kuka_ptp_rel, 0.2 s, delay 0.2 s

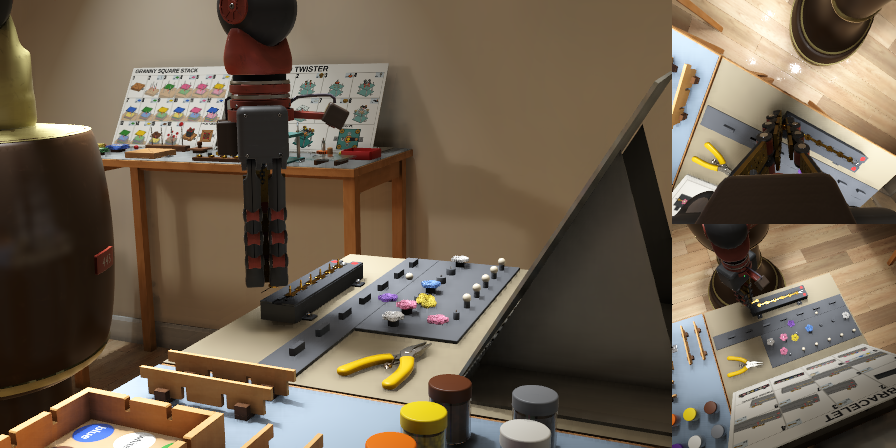R joints 27 17 40 96 -1 28 141, 479 -231 61, -1 0 -100, -22 98 0, 6. Torso joints 255. Camera 636 -1063 287, -9 97 -21, 100 9 -2

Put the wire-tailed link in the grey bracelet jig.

PTP_REL {A1 -0.06, A2 0.00, A3 0.11, A4 0.06, A5 -0.06, A6 -0.28, A7 0.23}
GRIP(0.0)
